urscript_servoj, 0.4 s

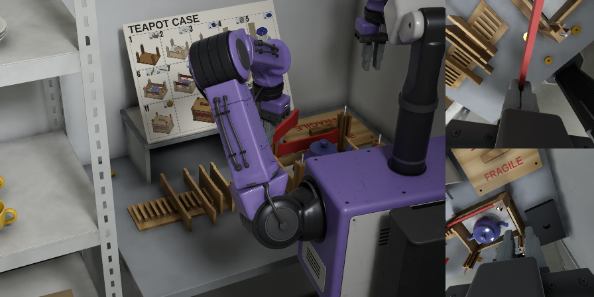R joints 132 13 31 53 3 -106 54, 626 -226 301, 0 0 -100, -9 -100 0, 18. L joints 158 15 31 108 -7 -73 11, 448 124 236, 0 0 -100, -75 -66 0, 6. Torso joints 730. Base. Camera -890 628 1133, 80 -24 -54, -28 -96 1
servoj([2.3113, 0.2332, 0.5395, 0.9207, 0.0499, -1.8494, 0.9339]) # right
rq_move(206) # right
servoj([2.7527, 0.2647, 0.5482, 1.8912, -0.1227, -1.2799, 0.1938]) # left
rq_move(239) # left
set_torso([0.730])
set_base([0.000, 0.000, 0.0000])

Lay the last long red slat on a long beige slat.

servoj([2.6189, 0.1159, 0.7642, 1.6575, -0.0563, -1.4168, 0.0337]) # left
rq_move(255) # left
set_base([0.000, 0.000, 0.0001])
